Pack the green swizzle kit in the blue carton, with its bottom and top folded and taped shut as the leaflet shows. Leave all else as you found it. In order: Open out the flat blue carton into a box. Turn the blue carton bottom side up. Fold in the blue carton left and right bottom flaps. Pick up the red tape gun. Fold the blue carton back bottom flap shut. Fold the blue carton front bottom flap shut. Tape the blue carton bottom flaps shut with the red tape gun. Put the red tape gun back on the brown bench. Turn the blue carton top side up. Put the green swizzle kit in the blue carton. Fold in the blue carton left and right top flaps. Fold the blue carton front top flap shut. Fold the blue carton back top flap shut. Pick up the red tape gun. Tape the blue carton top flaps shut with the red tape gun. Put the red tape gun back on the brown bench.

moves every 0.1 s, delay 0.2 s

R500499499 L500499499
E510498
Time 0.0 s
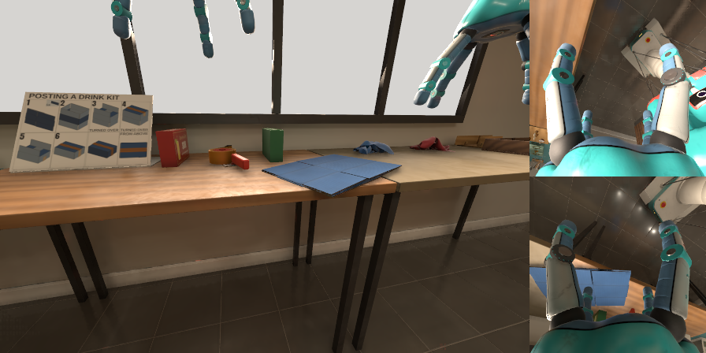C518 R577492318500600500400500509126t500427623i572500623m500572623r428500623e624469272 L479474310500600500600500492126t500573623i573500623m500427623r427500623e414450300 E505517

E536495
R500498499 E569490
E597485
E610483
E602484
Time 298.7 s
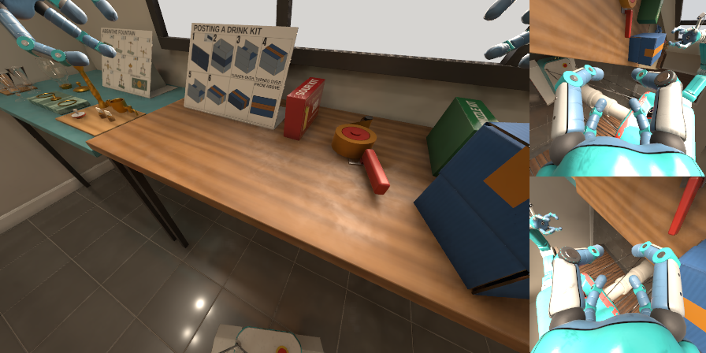C545 R573505314424564507538554425054t500466623i534500623m500534623r466500623e637443248 L446506322582557492547442566054t500534623i534500623m500466623r466500623e365485265 E506544

R499499501 B486512607
L500499499 B487514610
B487516608
B488518604
B488520600
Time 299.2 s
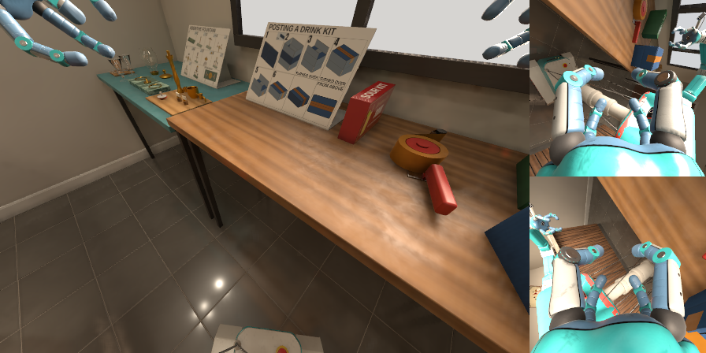C545 R573505315424564507538554425054t500466623i534500623m500534623r466500623e638443245 L445506322582557492547442566054t500534623i534500623m500466623r466500623e366485269 E506544

B489522593
B490524586
B491526580
L500499501 B492528565
R501499499 B493530554
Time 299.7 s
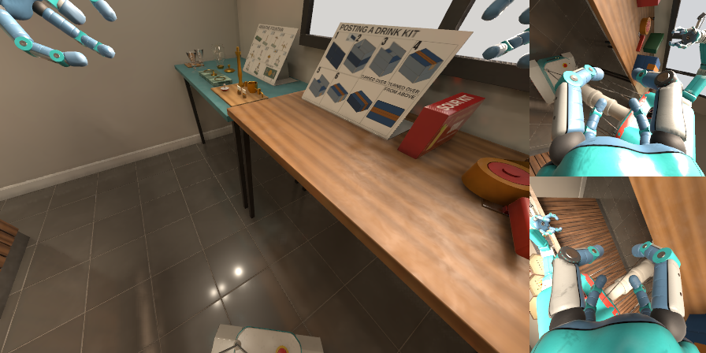C545 R573505315424564507538554425054t500466623i534500623m500534623r466500623e638443246 L445506322582557492547442566054t500534623i534500623m500466623r466500623e366485268 E506544

L501498500 B495531543
B496533529
R500498500
R502498498 L502498499 B494534505
B486535500
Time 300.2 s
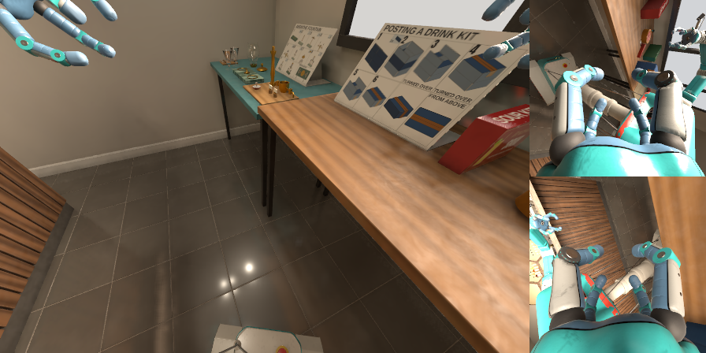C545 R573506314424564507538554425054t500466623i534500623m500534623r466500623e637443247 L446506322582557492547442566054t500534623i534500623m500466623r466500623e365485265 E506544

B476533512
B468531522
B461530523
B454529523
B448528523
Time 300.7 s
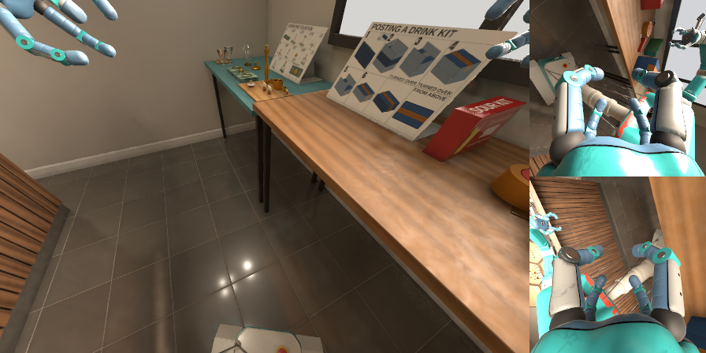C545 R573505314424564507538554425054t500466623i534500623m500534623r466500623e637443249 L446506322582557492547442566054t500534623i534500623m500466623r466500623e365485267 E506544

B442527523
B436526523
B432525524
B429524524
B426522524
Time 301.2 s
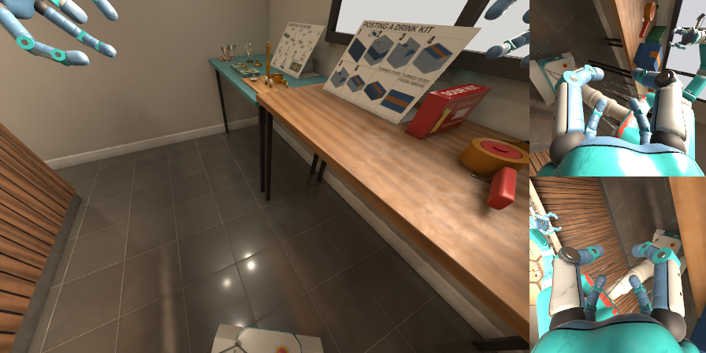C545 R573505314424564507538554425054t500466623i534500623m500534623r466500623e637443247 L446506322582557492547442566054t500534623i534500623m500466623r466500623e365485265 E506544

B425521524
B425520524
B425519524
B428517524
B430516524
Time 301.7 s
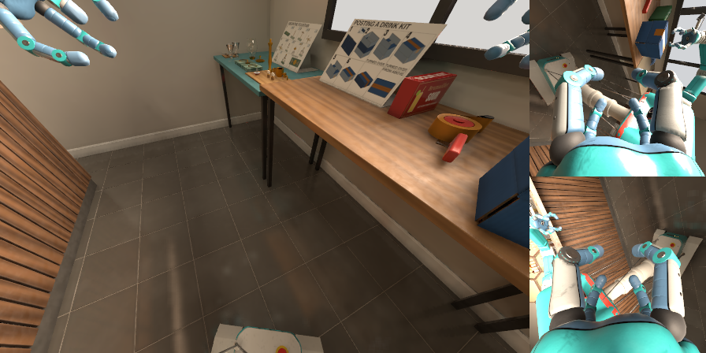C545 R573505314424564507538554425054t500466623i534500623m500534623r466500623e637443251 L446506322582557492547442566054t500534623i534500623m500466623r466500623e365485269 E506544

B434515524
B439514524
B446513524
B452513524
B459512525
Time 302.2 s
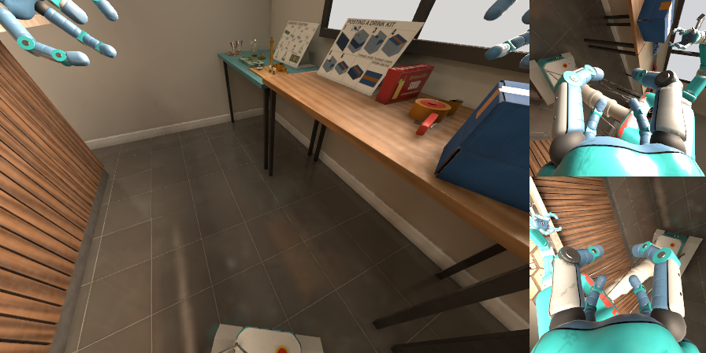C545 R573505314424564508538554425054t500466623i534500623m500534623r466500623e637443248 L446506322582557492547442566054t500534623i534500623m500466623r466500623e365485265 E506544

B466512525
B475511525
B484511525
B492511522
R500499501 B501512510
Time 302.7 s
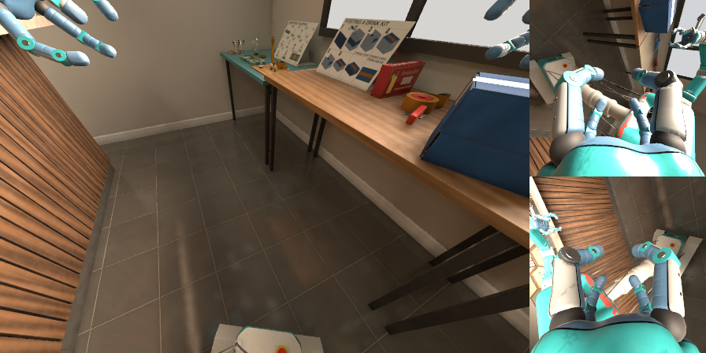C545 R573505314424564508538554425054t500466623i534500623m500534623r466500623e637443248 L446506322582557492547442566054t500534623i534500623m500466623r466500623e365485267 E506544

R501499500 L501499500500501500500 B512512491
B522512466
R502500503 L502500504 B530510443
B538508428
R501498498 L501498500 B546505418
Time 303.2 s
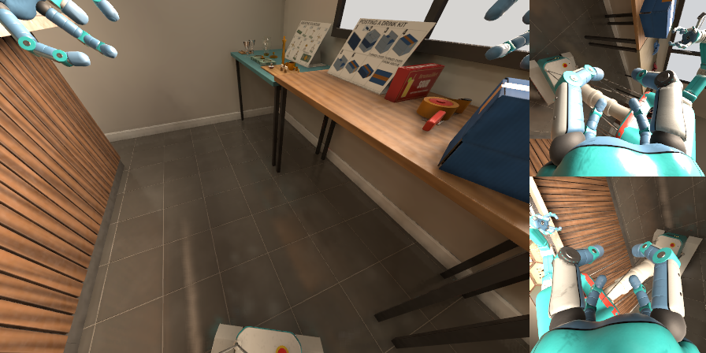C545 R573505314424564508538554425054t500466623i534500623m500534623r466500623e637443248 L446506322582557492548442566054t500534623i534500623m500466623r466500623e365485262 E506544

R501499500 B553502411
R502500501500501500500 L502499502 B559499403
L502499501 B564496399
B568492403
B570489411
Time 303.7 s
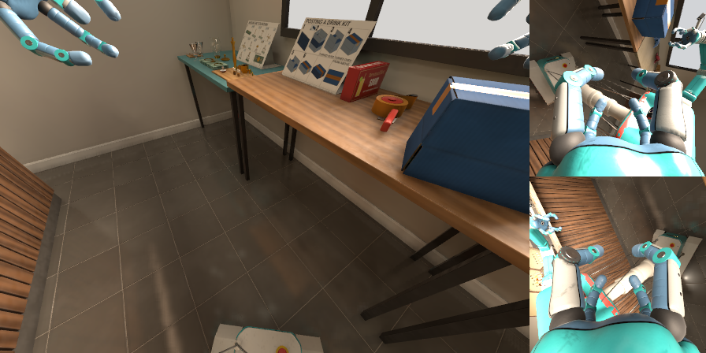C545 R574505314424564508537554425054t500466623i534500623m500534623r466500623e636443248 L447506322582557492548442566054t500534623i534500623m500466623r466500623e364486258 E506544

B572487419
B571486431
B569484446
R499498500500499500500 B565483457
L499498499 B558482461
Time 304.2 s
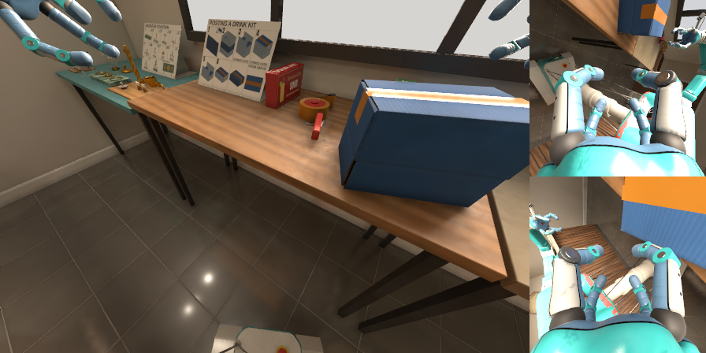C545 R574505314424564508537554425054t500466623i534500623m500534623r466500623e638443246 L447506322582557491548442566054t500534623i534500623m500466623r466500623e366486266 E506544

B552481467
L500497497 B544480476
B536479485
R499498498 B527478494
B517477503
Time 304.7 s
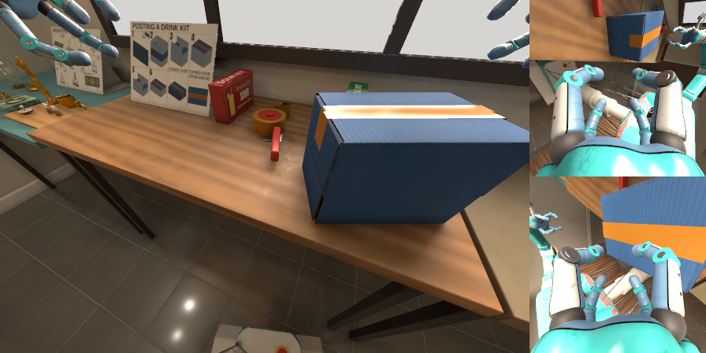C545 R574505314424564508538554425054t500466623i534500623m500534623r466500623e637443246 L446506322581557491548442566054t500534623i534500623m500466623r466500623e365485261 E506544

B506476513
R499497497 L499498496
hold
hold
hold
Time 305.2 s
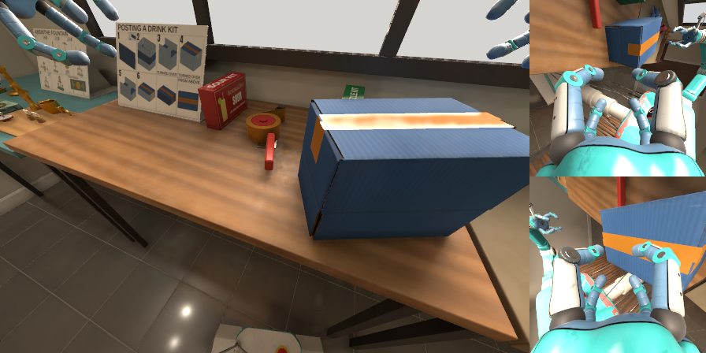C545 R573505314424564508538554425054t500466623i534500623m500534623r466500623e638443247 L446506322581557492548442566054t500534623i534500623m500466623r466500623e365485266 E506544

hold
hold
hold
R501499499
hold
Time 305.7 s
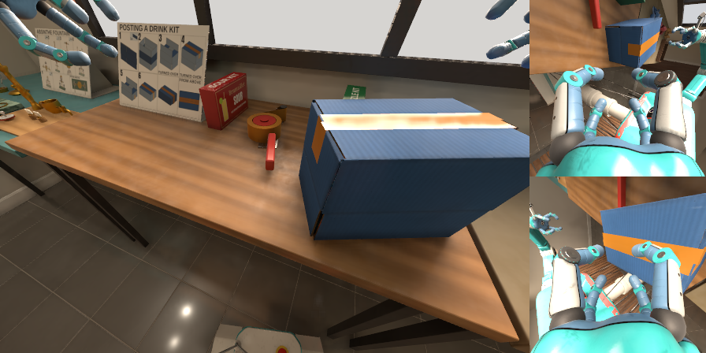C545 R573505314424564508538554425054t500466623i534500623m500534623r466500623e637443247 L446506322581557492548442566054t500534623i534500623m500466623r466500623e365485266 E506544

B500500500
R499498499 E486492
E460475
R501498497 L501498499 E433457
L502497497 E419448
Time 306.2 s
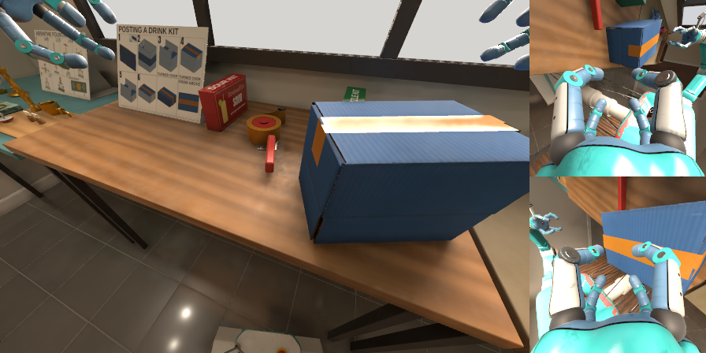C545 R573506315424564507539554425054t500466623i534500623m500534623r466500623e637443248 L445507321582557492547442566054t500534623i534500623m500466623r466500623e365486264 E505544

E428454
hold
hold
L500498498
R500498498 L500498497
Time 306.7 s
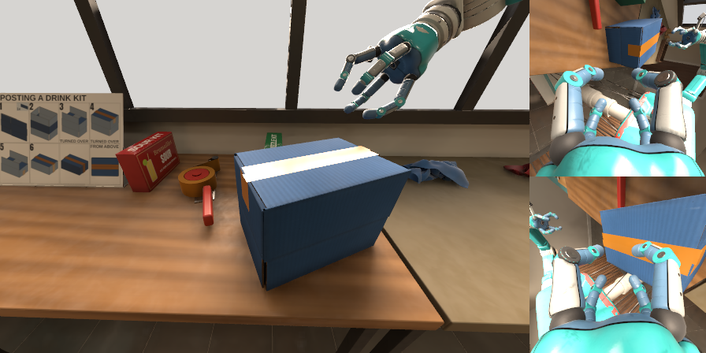C532 R539510332426564480562554443054t500466623i534500623m500534623r466500623e622448292 L417512295579557521521442579054t500534623i534500623m500466623r466500623e361491213 E485531

R498499500 L499499498
L499499499
R500498500
R503498500500500501500 L503500499500500499500
R510500503499500504500 L513505501501499496500
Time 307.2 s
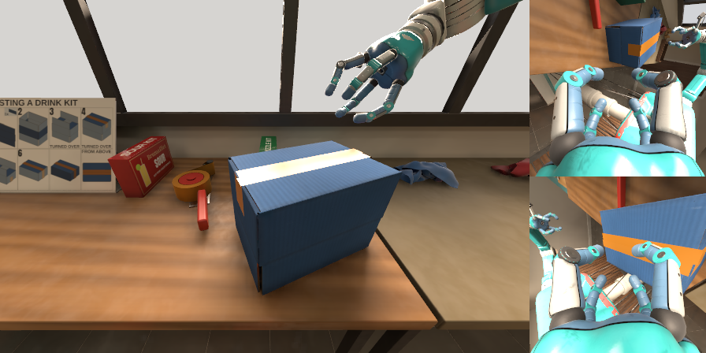C531 R537511332426564479563554444054t500466623i534500623m500534623r466500623e621448294 L416512293579557522520442579054t500534623i534500623m500466623r466500623e362491211 E484530

R517503506498499506500 L522510503502499494500
R521504507498499507500 L527512503503499493500
R521504507498499508500 L528511503503498492500
R520503507497499508500 L526512503503498492500
R519503506497498507500 L525513503503499492500
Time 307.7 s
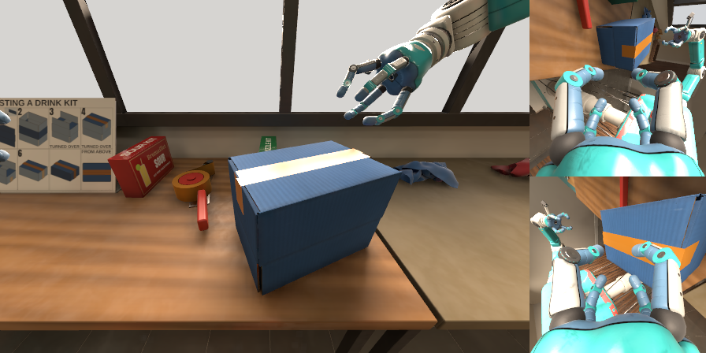C531 R544512335421557477559558443054t500466623i534500623m500534623r466500623e623452293 L426516294583549525514438577054t500534623i534500623m500466623r466500623e363497211 E484530

R519504506498498507500 L525513503503499492500
R519505506498499507500 L525512503503498492500
R517505505497499507500 L525511503502498493500
R514506505497499508500 L525511503502499493500
R512508504498499508500 L525511504503499493500
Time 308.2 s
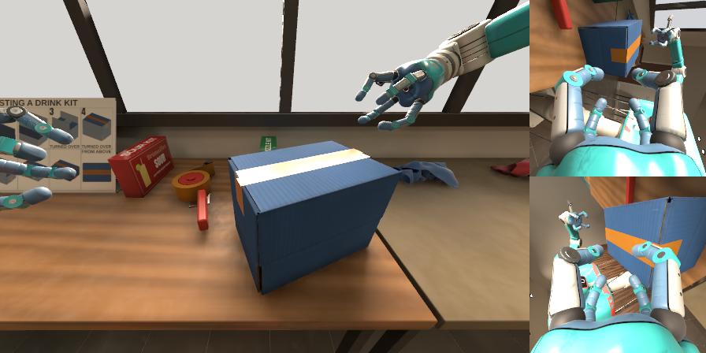C531 R554515339415545472552563442054t500466623i534500623m500534623r466500623e625459293 L439524297589535530502433574054t500534623i534500623m500466623r466500623e368509212 E484530

R510510503498499507500 L526511504503499493500
R507512501498499507500 L527510504502498494500
R504515500497499508500e492516508 L528510505502498494500
R502517499497499508500 L527509506502499494500
R501518499498499507500 L526510506502499494500
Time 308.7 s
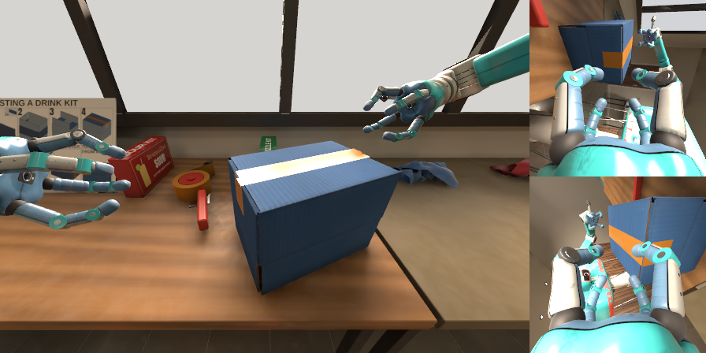C531 R559520341411533469545566440054t500466623i534500623m500534623r466500623e624467296 L452529299592524532493431572054t500534623i534500623m500466623r466500623e376520215 E484530

R501518498498499507500 L526510506502499495500
R500516498498499507500 L527509505502499495500
R500517498497499507500 L527509505502499495500
R500517499497499508500 L527510506502499495500
R500518498498499508500 L527509506502499495500
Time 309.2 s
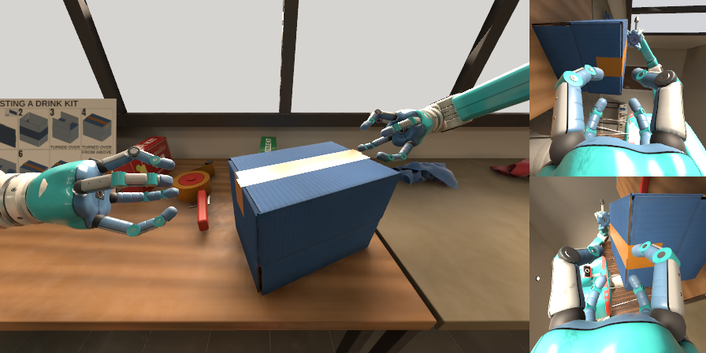C531 R560531340408517466536569437054t500466623i534500623m500534623r466500623e619479300 L468536303593512535483429569054t500534623i534500623m500466623r466500623e386531218 E484530

R500518498498499507500 L527509506501499495500
R499518498498498507500 L526509506501499495500
R499515499498499507500 L522508505502499496500
R500508499 L512504502501499497500
R500501499499500501500
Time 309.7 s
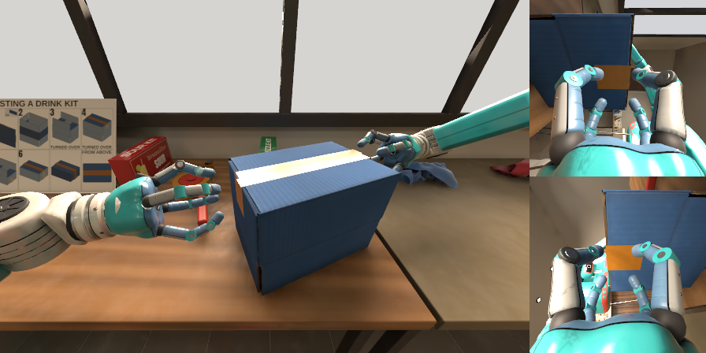C531 R559541340407502463528571435054t500466623i534500623m500534623r466500623e611494302 L482542307593502537475429566054t500534623i534500623m500466623r466500623e400539222 E484530

hold
R500498499
R501499500 L500499500
R500504500e506514495 L501504499e496506502
R500512499e509530490 L501513499e494513503
